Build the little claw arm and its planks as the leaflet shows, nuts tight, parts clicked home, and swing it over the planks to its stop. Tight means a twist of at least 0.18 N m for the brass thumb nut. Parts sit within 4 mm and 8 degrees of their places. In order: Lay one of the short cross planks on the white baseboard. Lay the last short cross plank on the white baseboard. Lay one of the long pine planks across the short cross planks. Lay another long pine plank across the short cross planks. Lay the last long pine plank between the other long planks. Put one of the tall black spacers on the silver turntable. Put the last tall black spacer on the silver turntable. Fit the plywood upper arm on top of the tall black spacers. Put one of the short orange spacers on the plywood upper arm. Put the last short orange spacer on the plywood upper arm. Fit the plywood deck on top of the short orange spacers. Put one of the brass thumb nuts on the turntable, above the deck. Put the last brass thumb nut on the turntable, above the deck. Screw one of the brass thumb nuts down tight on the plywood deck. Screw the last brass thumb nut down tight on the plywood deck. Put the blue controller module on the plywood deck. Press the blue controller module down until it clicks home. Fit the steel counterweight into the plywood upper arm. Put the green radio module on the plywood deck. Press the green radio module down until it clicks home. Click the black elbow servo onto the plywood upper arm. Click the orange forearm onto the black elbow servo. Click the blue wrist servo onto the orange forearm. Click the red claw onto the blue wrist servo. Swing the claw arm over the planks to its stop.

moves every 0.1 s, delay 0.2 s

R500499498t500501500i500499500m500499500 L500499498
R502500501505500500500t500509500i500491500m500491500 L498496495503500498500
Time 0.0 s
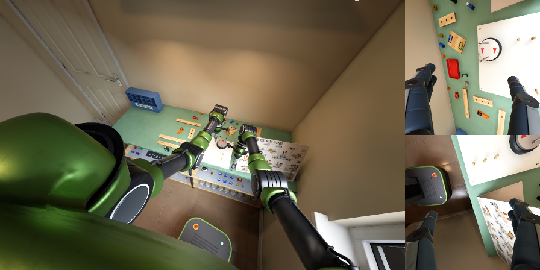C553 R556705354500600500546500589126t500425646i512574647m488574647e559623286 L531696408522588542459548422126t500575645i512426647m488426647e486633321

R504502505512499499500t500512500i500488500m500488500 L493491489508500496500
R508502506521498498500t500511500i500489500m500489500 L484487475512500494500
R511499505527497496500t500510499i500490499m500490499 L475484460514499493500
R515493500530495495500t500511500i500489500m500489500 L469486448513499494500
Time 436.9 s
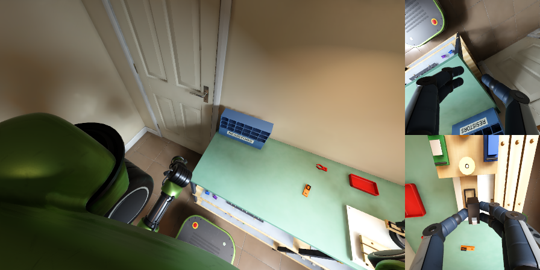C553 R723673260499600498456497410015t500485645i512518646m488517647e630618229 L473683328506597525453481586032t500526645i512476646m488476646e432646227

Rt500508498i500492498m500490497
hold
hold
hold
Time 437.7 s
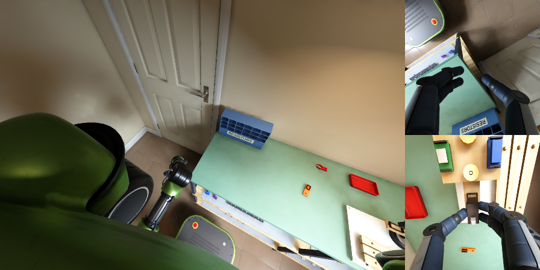C553 R723673260500600498456498410015t500484646i512517646m488516647e630617229 L473683328506597525453481586032t500526645i512476646m488476646e432646227

R498502500501500501500
R498506499503500503500
R498508499
R498508499
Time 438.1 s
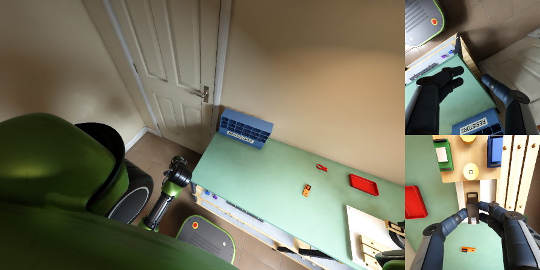C553 R723674260499600498456498410015t500485646i512518646m488517647e630617229 L473683328506597525453481586032t500526645i512476646m488476646e432646227

R498508500
R498506500
R498504500
hold
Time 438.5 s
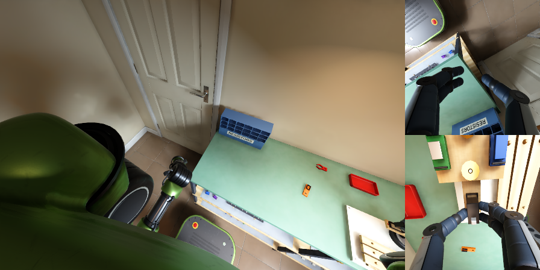C553 R723677260497600500456499410015t500485646i512518646m488517647e631616229 L473683329506597525453481586032t500526645i512476646m488476646e432646227

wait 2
R499498499
R500499499500501500500
hold
R500501500
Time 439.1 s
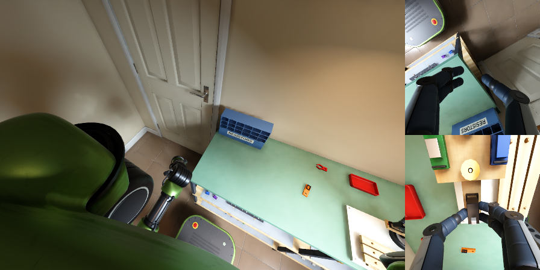C553 R723678260497600500456499410015t500485646i512518646m488517647e632616229 L473683329506597525453481586032t500526645i512476646m488476646e432646227

R499503500500501499500
R499504500
R498505500
R498505500
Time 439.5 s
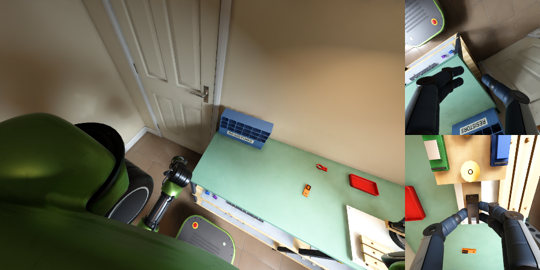C553 R723679260498600500455499411015t500485646i512518646m488517647e632616229 L473683329506597525453481586032t500526645i512476646m488476646e432646227

R498506499
R499505499
hold
hold
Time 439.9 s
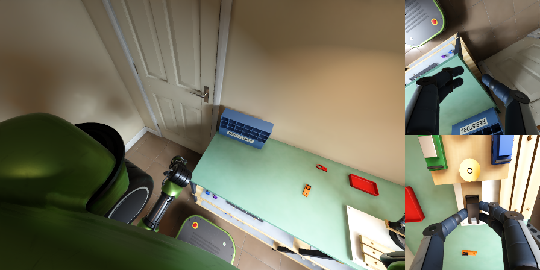C553 R723681260498600500454499411015t500485645i512518646m488517647e632615229 L473683329506597525453481586032t500526645i512476646m488476646e433646227

hold
R499500499t500515494i500487495m500486495
R499499499t500524488i500480491m500479491
R499498499t500525487i500479491m500478491
Rt500525487
R499499499
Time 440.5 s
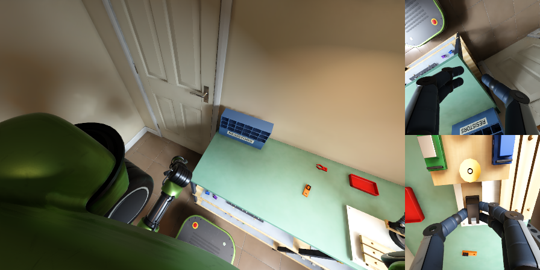C553 R724681260498600500454499411014t500485645i512517646m488516646e632615229 L473683329506597525453481586032t500526645i512476646m488476646e433646227

R499501499i500479491
R499503499
R499504499
R499506499
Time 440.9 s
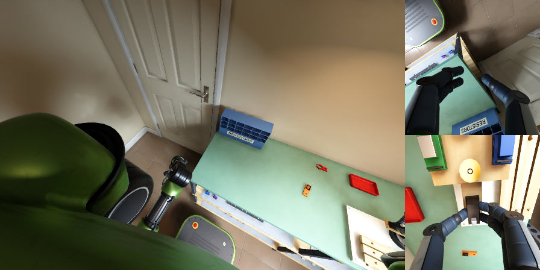C553 R724681260498600500454499411014t500486645i512517646m488516646e632615229 L473683328506597525453481586032t500526645i512476646m488476646e433646227

R499509499
R499511499
R499513499
hold
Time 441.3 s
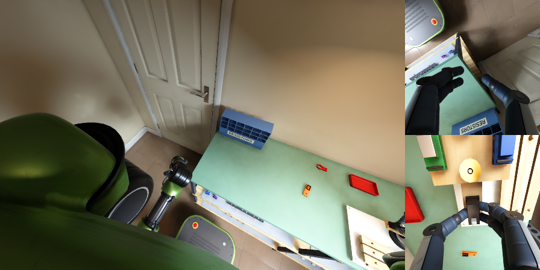C553 R724682261498600500454499411013t500486645i512517646m488517646e634614229 L473683329507597525453481586032t500526645i512476646m488476646e433646227

R499511499t500526486i500481492
R501501499
R500501499
hold
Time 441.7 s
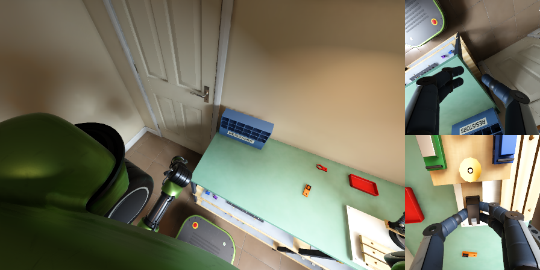C553 R725682261498600500454499411013t500486644i512517646m488517646e634614229 L473683329507597525453481586032t500526645i512476646m488476646e434646227

R500502499
hold
hold
R499499499
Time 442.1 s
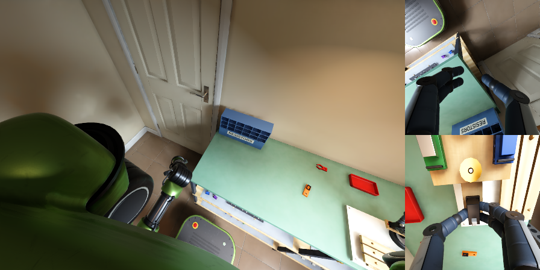C553 R724682261498600500454499411014t500486644i512517646m488517646e633614229 L473683329506597525453481586032t500526645i512476646m488476646e433646227

hold
hold
hold
R499498499
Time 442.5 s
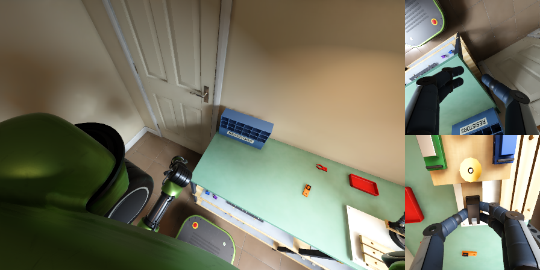C553 R723682261498600500454499411014t500486644i512517646m488517646e632615229 L473683329506597525453481586032t500526645i512476646m488476646e433646227

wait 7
Rt500523488i500482493m500480492
Rt500511496i500492498m500491497
Rt500499500i500501500m500501500
Rt500498500i500502500m500502500
Rt500497500i500503500m500503500
R498499500t500497500i500503500m500503500
R498499500t500493500i500505500m500504500
Ri500503500
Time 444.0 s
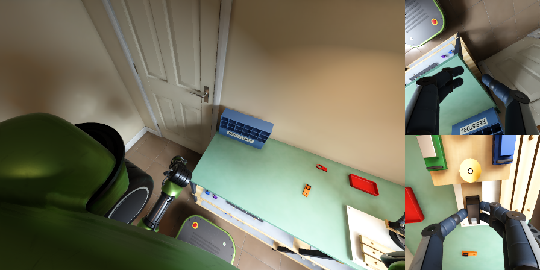C553 R723681260498600500454499411020t500483645i512520646m488520647e632615229 L473683328506597525453481586032t500526645i512476646m488476646e432646227

Ri500501500
hold
hold
R499489499
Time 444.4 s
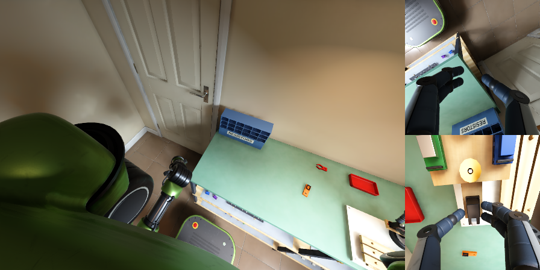C553 R723682261498600500454499411029t500477645i512523646m488523647e632615229 L473683329506597525453481586032t500526645i512476646m488476646e432646227

R499475499
R500468498496495496500
R501472497492487491500t500497501i500502501m500502500
R502483497487479485500t500492501i500507501m500507500
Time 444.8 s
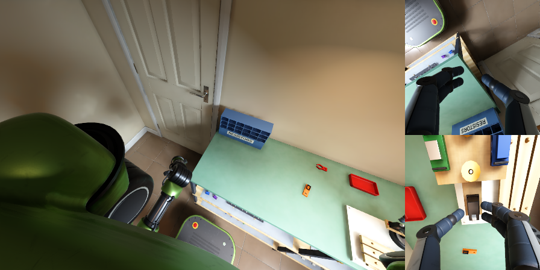C553 R723676260499600499455499411030t500476645i512523646m488523647e631616229 L473683329506597525453481586032t500526645i512476646m488476646e432646227

R504493497483474482500t500493500
R503500499481471481500i500505500
R504501501480469481500
R503500504480468481500
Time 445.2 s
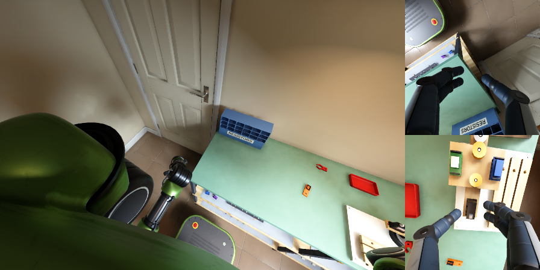C553 R725672259517598487477491403042t500470646i512529647m488529647e628620231 L473683329506597525453481586032t500526645i512476646m488476646e432646227

R502498507480468482500
R501496510480468483500
R500495513479468484500
R498495516479467485500
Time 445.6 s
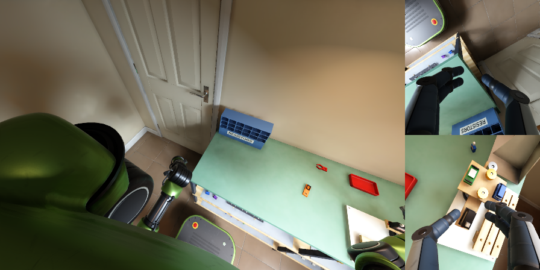C553 R728672261548584476513466407044t500469645i512530647m488530647e620628234 L473683328506597525453481586032t500526645i512476646m488476646e432646227

R496495519479467486500
R494496522479466487500
R492496524479466488500
R490497527479466489500
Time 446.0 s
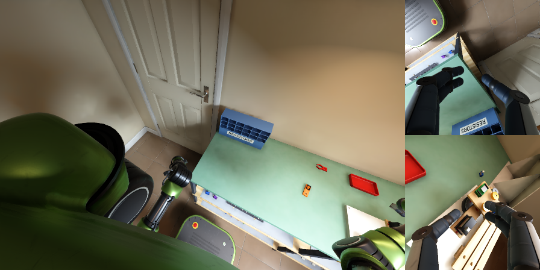C553 R727670267571568481538441429044t500469645i512530647m488530647e614633236 L473683328506597525453481586032t500526645i512476646m488476646e432646227

R487498528479466490500
R484499530479465491500
R482501531478465492500
R479502532478465493500
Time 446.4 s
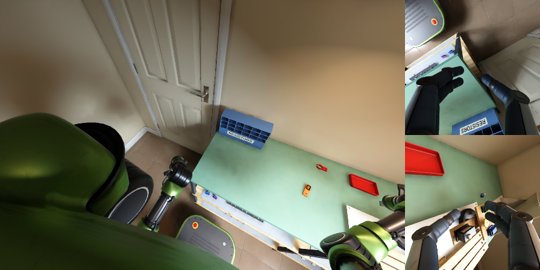C553 R724669277583556498551421466044t500469645i512530647m488530647e608637238 L473683328506597525453481586032t500526645i512476646m488476646e432646227

R476505533478465494500
R474506532478465495500
R471509532478465496500
R469510530478465497500
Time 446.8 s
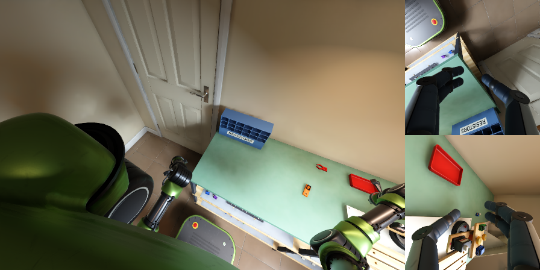C553 R717671289584551519550414510044t500469645i512530647m488530647e603640240 L473683328506597525453481586032t500526645i512476646m488476646e432646227

R467512530478465497500
R465514527478465498500
R463516525477465499500
R461516522477465501500
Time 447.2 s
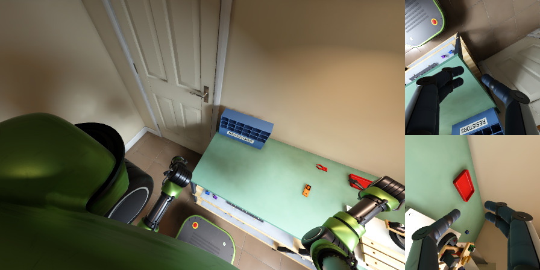C553 R707675299575555536537419546044t500469645i512530647m488530647e600642242 L473683328506597525453481586032t500526645i512476646m488476646e432646227

R460518519476466502500
R459518517476466502500
R459519514476466503500
R458519510476466504500
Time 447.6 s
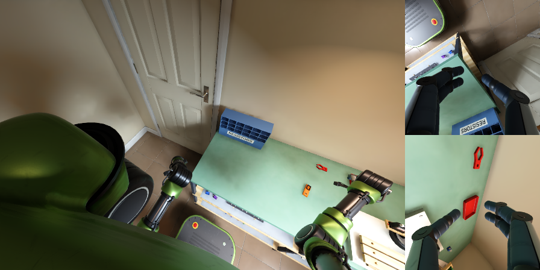C553 R692682307554569548508439579044t500469645i512530647m488530647e594644244 L473683328506597525453481586032t500526645i512476646m488476646e433646227

R458518506476466505500
R458517502475467505500
R459516499475468506500
R460515496474468507500
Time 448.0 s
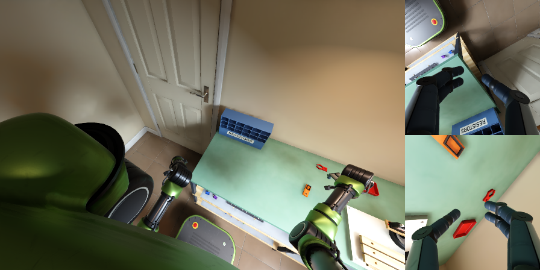C553 R677689310532585543475464590044t500469645i512530647m488530647e590645246 L473683328506597525453481586032t500526645i512476646m488476646e433646227

R461513494474468508500
R463511491474469509500
R465509489474470509500
R471510489477475508500
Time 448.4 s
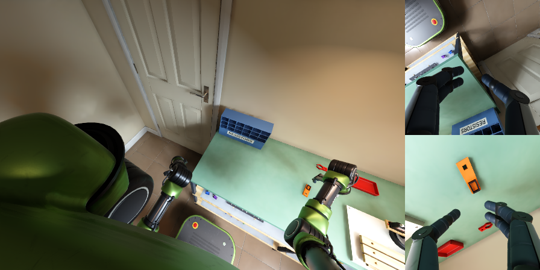C553 R664694308511597522444488582044t500469645i512530647m488530647e587645248 L473683328506597525453481586032t500526645i512476646m488476646e433646227

R478513491483481506500
R487511494490489504500
hold
hold
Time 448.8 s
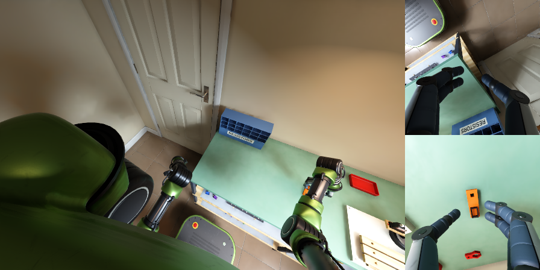C553 R655698304500600501425499566044t500469645i512530647m488530647e585645250 L473683328506597525453481586032t500526645i512476646m488476646e433646226

hold
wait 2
R500510500
R501519500500500499500
R501525500
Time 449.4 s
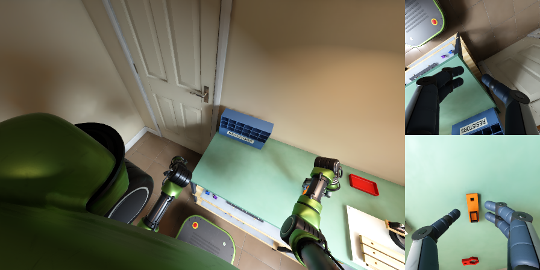C553 R655699304500600500425500566044t500469645i512530647m488530647e585645250 L473683328506597525453481586032t500526645i512476646m488476646e433646227

R501522500
R500517500
R499513499
hold
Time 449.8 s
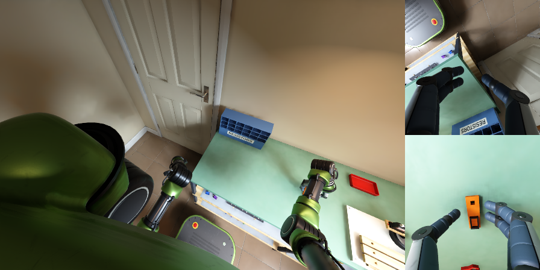C553 R655707304500600500425500566044t500469645i512530647m488530647e586645251 L473683328506597525453481586032t500526645i512476646m488476646e433646226

R499503499
hold
Rt500504500i500496500m500496500
Rt500505500i500495500m500495500
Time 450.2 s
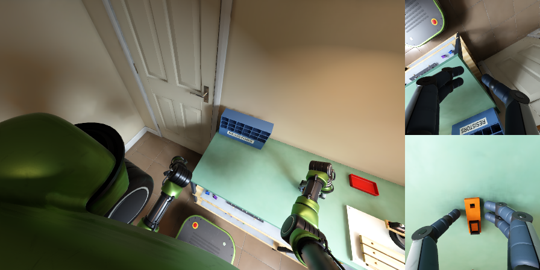C553 R656709304500600500425500566043t500469645i512529646m488530647e586645251 L473683328506597525453481586032t500526645i512476646m488476646e433646227

hold
Rt500504500i500495500m500495500
Rt500504500i500495500m500495500
Rt500504500m500495500
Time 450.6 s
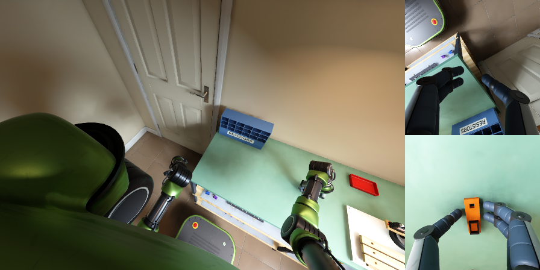C553 R656709304500600500425500566036t500473645i512526646m488527646e586645251 L473683328506597525453481586032t500526645i512476646m488476646e433646227

Rt500504500i500495500m500495500
Rt500504500i500495500m500495500
Rt500504500m500495500
Rt500504500i500495500m500495500
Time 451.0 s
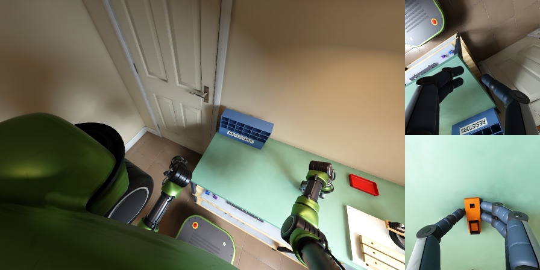C553 R656709304500600500425500566028t500477645i512522646m488522646e586645251 L473683328506597525453481586032t500526645i512476646m488476646e433646227

Rt500502500i500495500m500495500
Rt500501500i500499500m500499500
Rt500515494i500490496m500489496
Rt500529485i500479490m500478490
Rt500538477i500471486m500470485
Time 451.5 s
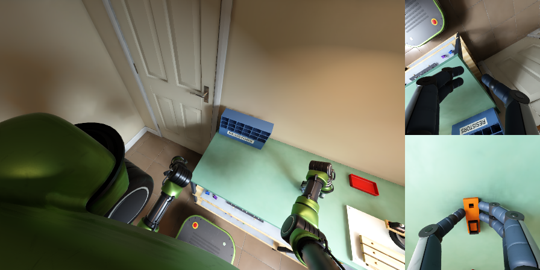C553 R656709304500600500425500566022t500480645i512518646m488518647e586645251 L473683328506597525453481586032t500526645i512476646m488476646e433646227

Rt500535479
Rt500528483m500474487
Rt500529482
Rm500475488
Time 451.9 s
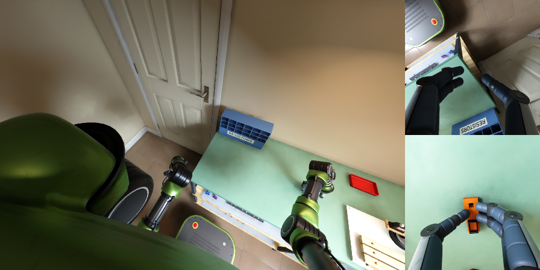C553 R656709304501600500424500566010t500487642i512514644m488514644e586645251 L473683329506597525453481586032t500526645i512476646m488476646e433646227

R499504499500501500500
hold
hold
R496491501500497500500
R492480503500493500500
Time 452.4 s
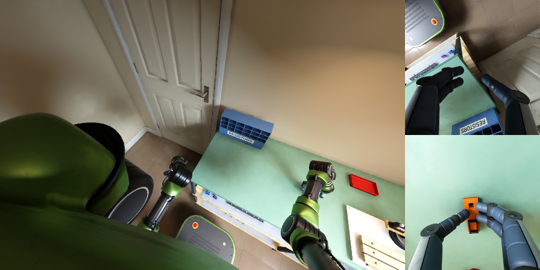C553 R656709304501600500425500566010t500487642i512514644m488514644e586645251 L473683329506597525453481586032t500526645i512476646m488476646e433646227

R487471506500487499500
R483471506500482499500
R479474507500478500500
R479477508500477500500
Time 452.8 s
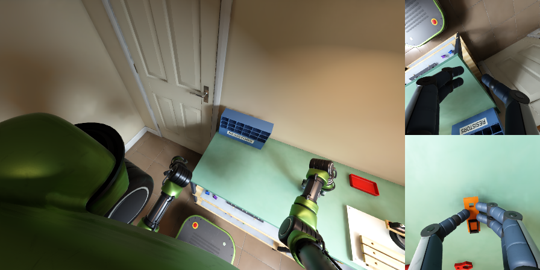C553 R652701306501600500417501556010t500487642i512514645m488514645e582647248 L473683328506597525453481586032t500526645i512476646m488476646e432646226

R478478510500477500500
R478480510500477500500
R478480510500477500500
R477480509500477501500
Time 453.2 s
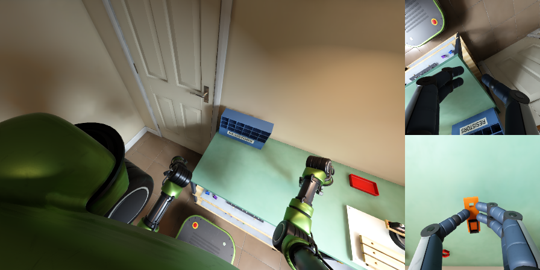C553 R645694309501600501405501531010t500487642i512514645m488514645e577650245 L473683328506597525453481586032t500526645i512476646m488476646e433646227

R477480509500477500500
R477480510500477500500
R477481510500477500500
R477480511501477501500
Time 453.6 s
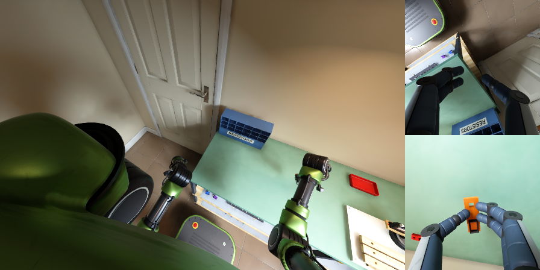C553 R637687313501600500400501504010t500487642i512514645m488514645e573651243 L473683328506597525453481586032t500526645i512476646m488476646e433646227

R477481510501477501500
R477481509500477500500
R477481510500477500500
R477480510500477500500
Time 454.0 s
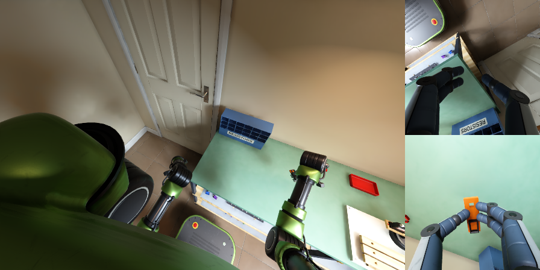C553 R629681316500600501403500476010t500487642i512514645m488514645e571652241 L473683328506597525453481586032t500526645i512476646m488476646e433646227

R477480510501477500500
R477480510501477500500
R477481509500477501500
R477481509500478501500
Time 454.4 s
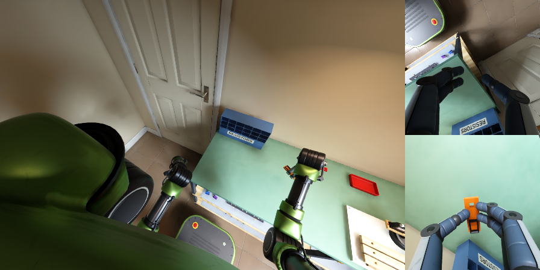C553 R621674320500600501413501451010t500487642i512514645m488514645e569653241 L473683328506597525453481586032t500526645i512476646m488476646e433646227

R480483508500481501500
R484487507500485500500
R491492504500490500500
R495496501
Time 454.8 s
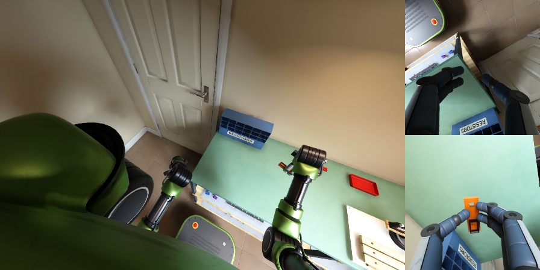C553 R615668323500600501427500432010t500487642i512514645m488514645e568653242 L473683328506597525453481586032t500526645i512476646m488476646e433646227

hold
hold
R500499499
hold
hold
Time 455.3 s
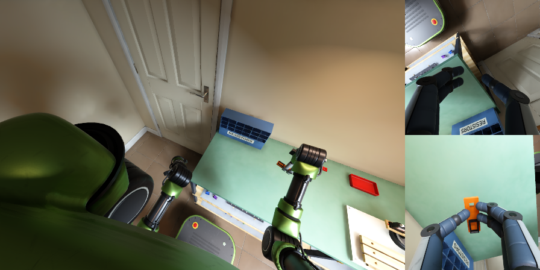C553 R613667324500600501430500429010t500487642i512514645m488514645e568652242 L473683328506597525453481586032t500526645i512476646m488476646e433646227

hold
R501500499
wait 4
B499497501
B498491502
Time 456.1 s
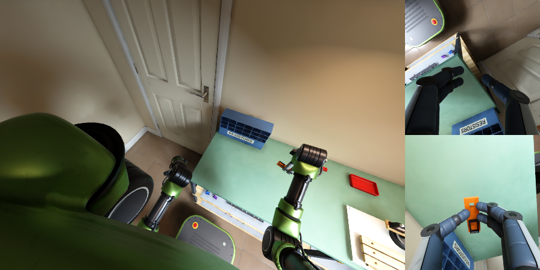C553 R614668324500600501430500429010t500487642i512514645m488514645e568652242 L473683328506597525453481586032t500526645i512476646m488476646e433646227

B496483504
B494476506
B493470508
B492464509
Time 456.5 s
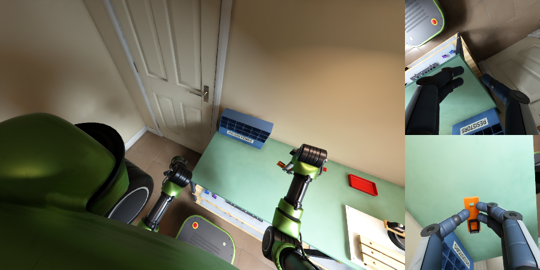C553 R614667323500600501430500429010t500487642i512514645m488514645e571652240 L474683328507597525453481586032t500526645i512476646m488476646e435646224

B490457510
B489452511
B488447513
B487442514
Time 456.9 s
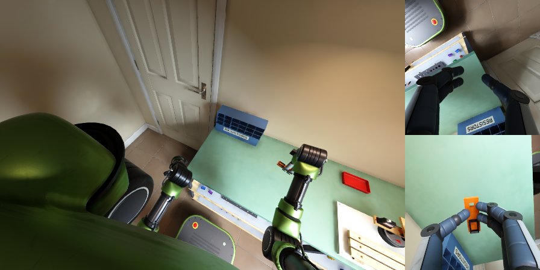C553 R614667323500600501430500429010t500487642i512514645m488514645e571652240 L473683328507597525453481586032t500526645i512476646m488476646e435646224

B486438516
B485435516
B484432517
B484429517
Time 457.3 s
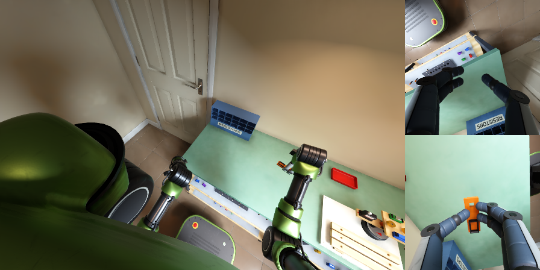C553 R614667324500600501430500429010t500487642i512514645m488514645e571652240 L473683328507597525453481586032t500526645i512476646m488476646e436646224

B484427518
B484426518
B483426518
B483427518
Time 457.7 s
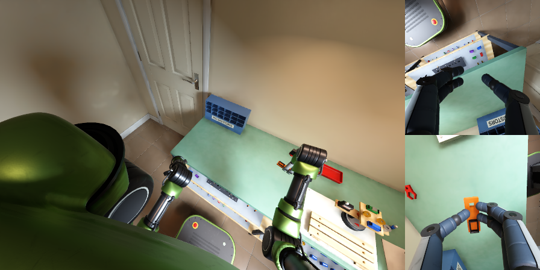C553 R614667324500600501430500429010t500487642i512514645m488514645e572652240 L473683328507597525453481586032t500526645i512476646m488476646e436646224

B484428518
B485430518
B485432517
B485435516
